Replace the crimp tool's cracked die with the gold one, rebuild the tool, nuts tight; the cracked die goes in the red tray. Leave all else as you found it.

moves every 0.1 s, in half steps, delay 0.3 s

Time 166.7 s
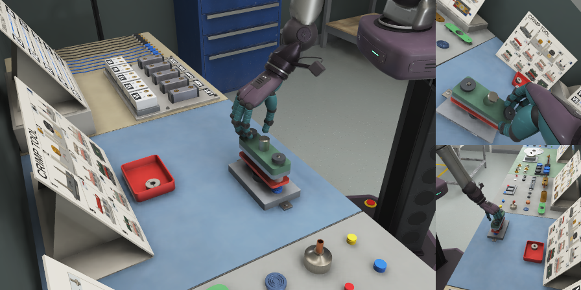C534 R514627448500600500411500454035t515524625i522575626m504572626r487571622l472572609e557494492

R558498421
R579496439t507506499
R555498496
R515500549t500501500
R473500584m500501500
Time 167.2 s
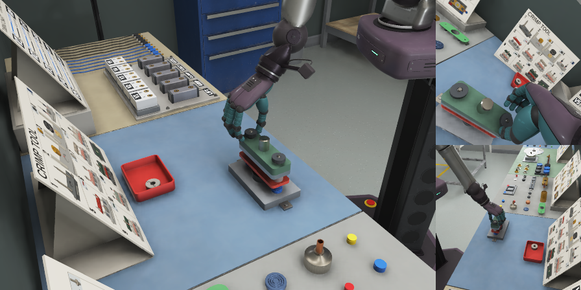C534 R515627439500600500411500454033t514521625i521570626m504569625r487570622l472572609e561494480

R452502594
R445504564r500495499
R448500515m500494499r500499500
R479498457i499495499
R517498421i500499500m500499500
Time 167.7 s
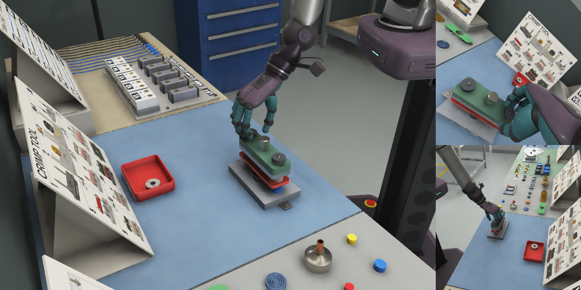C534 R516627446499600500411500454035t515523625i522572626m504575626r487571622l472572609e559493488

R558498421
R579498439t507506500
R554498494
R515500549t501501500
R473498584
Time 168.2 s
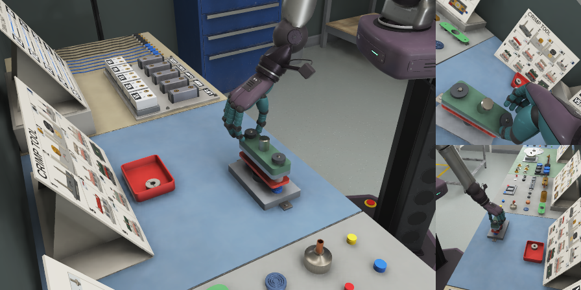C534 R515627439500600500411500454033t514521625i521570626m504569625r488570622l472572609e561494479

R452502594
R445504564r500495499
R448502515i499498499r500499499
R477498457i499495499
R517498421i499499500r500501500e516504431
